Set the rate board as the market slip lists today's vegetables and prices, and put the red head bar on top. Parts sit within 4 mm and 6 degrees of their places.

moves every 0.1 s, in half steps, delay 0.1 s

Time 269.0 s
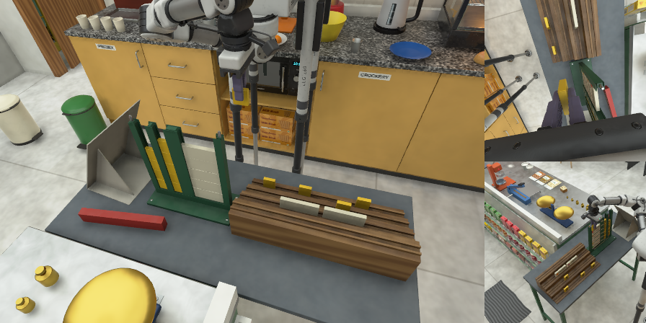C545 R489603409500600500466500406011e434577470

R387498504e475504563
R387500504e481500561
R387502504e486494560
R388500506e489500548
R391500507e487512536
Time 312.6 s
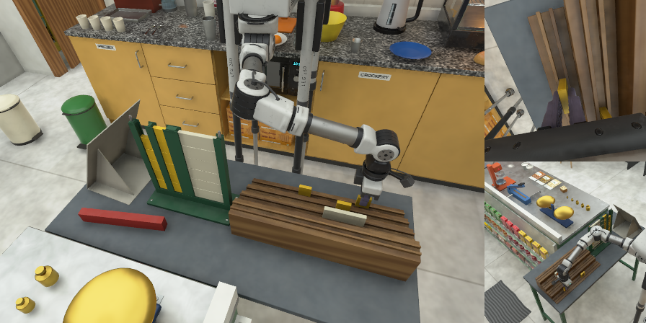C545 R580689388500600500466500406012e497609417

R496436501
R492426503
R484422503
R473424503
R461428503
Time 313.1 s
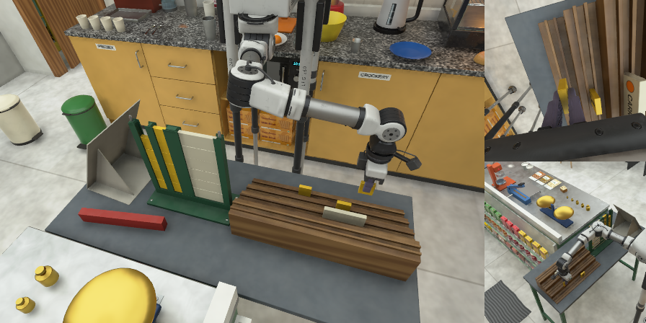C545 R579671388500600500466500406011e494600418

R450432502
R438436504
R428438505
R418436509
R413434510
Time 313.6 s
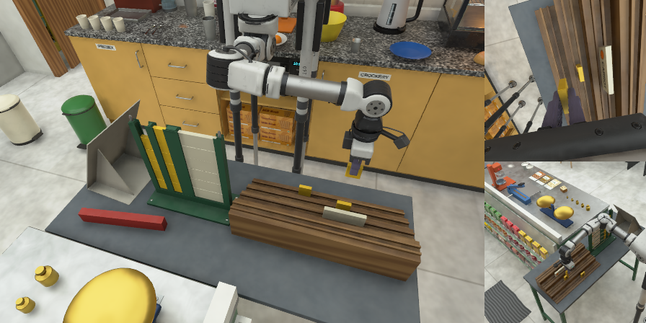C545 R564653389500600500466500406011e481590424

R410434514
R412432513
R410432509
R410434507
R409436505
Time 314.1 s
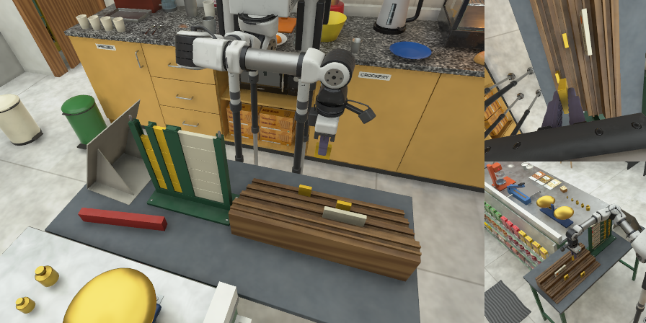C545 R541635392500600500466500406011e462582436

R410434507
R408432508
R408432508
R406438509
R405444511
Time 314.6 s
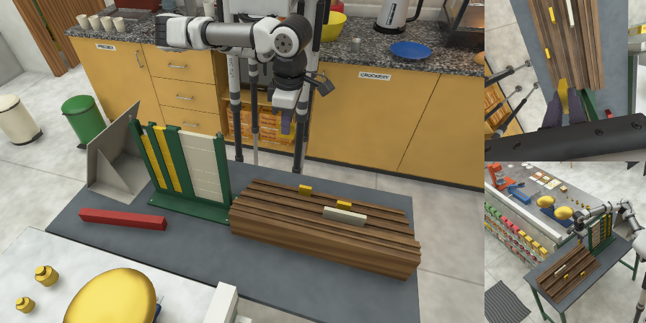C545 R516617394501600500466500406011e448576451

R401450514
R399456513
R396466516
R394476519
R393486521
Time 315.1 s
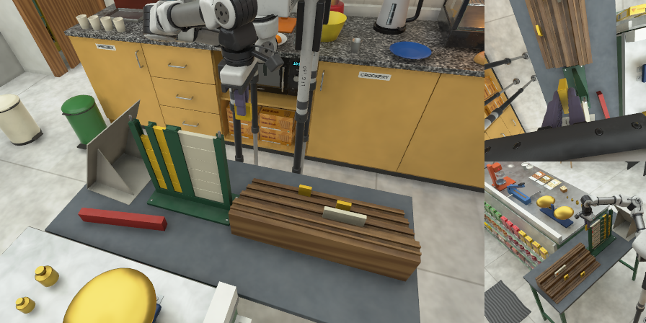C545 R490605398501600500466500406011e437575465

R394494523
R393498526e471508563
R391500528e478496566
R391500526e481498561
R390500524
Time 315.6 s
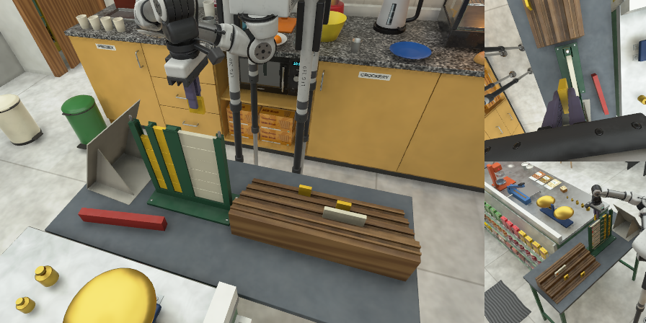C545 R461603404501600500466500406011e429578482

R396502523
R403500520e498488543
R417500517e502480537
R427500516
R441508512
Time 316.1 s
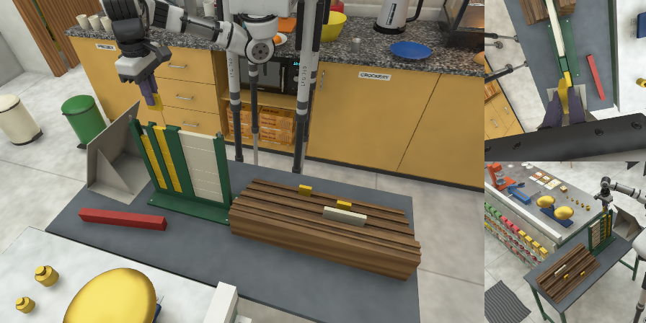C545 R435603410501600500466500406011e426577493

R453518510
R465526508
R477532506
R487536504
R492536503
